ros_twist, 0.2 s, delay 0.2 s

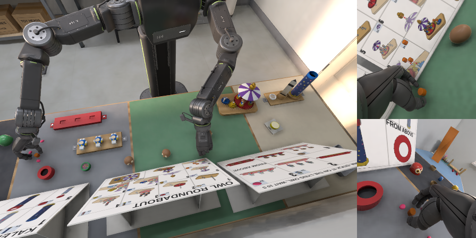R 402 -737 20, 14 1 -99, 8 -100 0, 27, tips 12 19 104, 20 59 105, 5 59 105, -8 34 56, -18 33 50. L 654 -85 18, 8 17 -98, -91 41 0, 16, tips 13 -19 104, 12 -59 105, 6 -37 62, -9 -34 55, -18 -33 50. Base. Camera 841 -294 726, -45 22 -87, 40 92 3

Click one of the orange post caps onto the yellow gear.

right_twist: {linear: {x: -0.004, y: -0.002, z: -0.008}, angular: {x: 0.00, y: 0.00, z: 0.00}}
right_gripper: {position: 0.027}
right_thumb: {thumb_x: 0.000, thumb_y: 0.000, thumb_z: 0.000}
right_index: {index_x: 0.000, index_y: 0.000, index_z: 0.000}
right_middle: {middle_x: 0.000, middle_y: 0.000, middle_z: 0.000}
right_ring: {ring_x: 0.000, ring_y: 0.000, ring_z: 0.000}
right_little: {little_x: 0.000, little_y: 0.000, little_z: 0.000}
left_twist: {linear: {x: -0.002, y: 0.003, z: -0.009}, angular: {x: 0.00, y: 0.00, z: 0.00}}
left_gripper: {position: 0.016}
left_thumb: {thumb_x: 0.000, thumb_y: 0.000, thumb_z: 0.000}
left_index: {index_x: 0.000, index_y: 0.000, index_z: 0.000}
left_middle: {middle_x: 0.000, middle_y: 0.000, middle_z: 0.000}
left_ring: {ring_x: 0.000, ring_y: 0.000, ring_z: 0.000}
left_little: {little_x: 0.000, little_y: 0.000, little_z: 0.000}
cmd_vel: {linear: {x: 0.000, y: 0.000}, angular: {z: 0.00}}
